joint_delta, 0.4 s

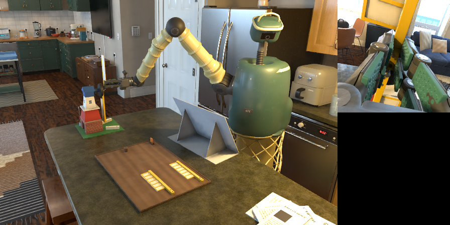R joints 145 22 -64 117 -31 79 38, 528 -864 302, 86 -50 2, -50 -86 -8, 13. Torso joints 653. Base. Camera 1878 415 797, -80 -48 -36, -51 86 0

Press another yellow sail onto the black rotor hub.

R499503504496504500500487 B500500500
